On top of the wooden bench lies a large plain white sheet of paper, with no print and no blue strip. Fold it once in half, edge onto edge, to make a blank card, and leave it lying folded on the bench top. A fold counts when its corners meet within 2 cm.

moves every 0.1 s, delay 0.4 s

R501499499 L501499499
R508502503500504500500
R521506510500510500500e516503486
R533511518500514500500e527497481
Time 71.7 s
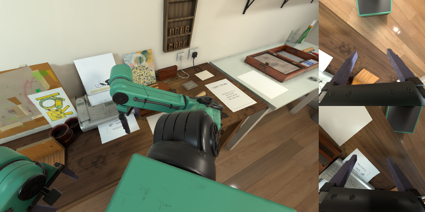C548 R470623327500600500468500405080e539591317 L425629264500600499468500405080e421576190

R541514523500516500500e532491478
R545516525501518500500e528495474
R546518526501518499500e521501472
R545520525501518499500e515503474
R543522525501518499500
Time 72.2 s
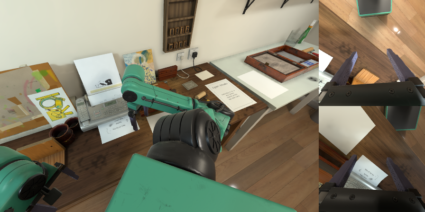C548 R481627333500600499454499411080e546591312 L425629265500600499468499405080e421576191

R543524524501518499500
R542527523501518500500e501508484
R538532521501518500500e498509488
R534537519501517499500
R525536514501515499500
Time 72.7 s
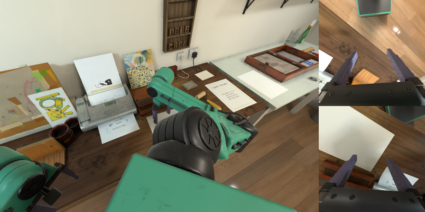C548 R504638348500600499426499432080e557591298 L424629265500600499468499405080e421576191

R513531507501513500500
R505520502501509500500
R501508500
hold
hold
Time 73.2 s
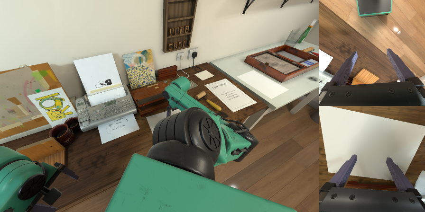C548 R522657358500600499409499458080e556595292 L424629264500600499468499405080e421576190

hold
hold
hold
R500498498
hold
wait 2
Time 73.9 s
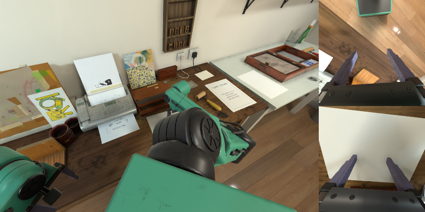C548 R522661359500600500407500463080e555597292 L424629264500600499468499405080e421576190

R501500499
R500502498
R499503497
R500504498
R501504499
R500504499
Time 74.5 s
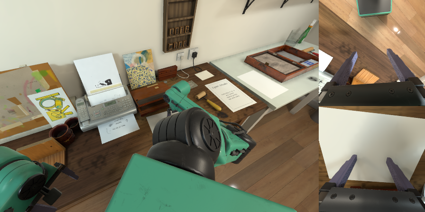C548 R522661359500600500407500463080e555597292 L424629264500600499468499405080e421576190

R500504499
R501504499
R501504499
R500504499
R500504499
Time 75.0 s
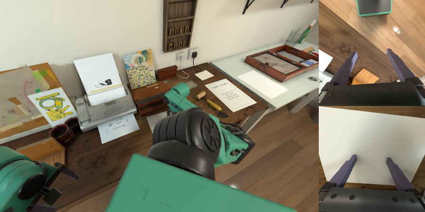C548 R522663358500600500407500463080e555597291 L424629264500600499468499405080e421576190

R501499499
R500499499
hold
hold
hold
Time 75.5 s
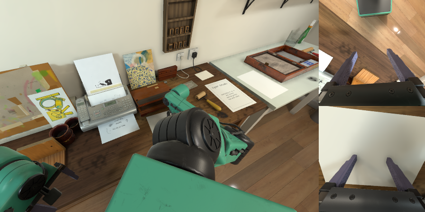C548 R522665359500600500407500463080e554598292 L424629265500600500468500405080e421576191

hold
R501502499
R501504499
R501505499
R501505499500500500497
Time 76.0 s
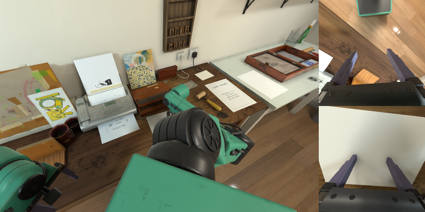C548 R522665358500600500407500463080e554598292 L424629265500600499468499405080e421576190

hold
hold
R501505499500500500497
hold
R501505499499500500497
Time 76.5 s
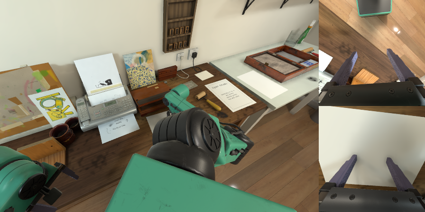C548 R522665359500600501407500463079e554598293 L424629265500600500468500405080e421576191

hold
R501505499500500500497
hold
hold
hold
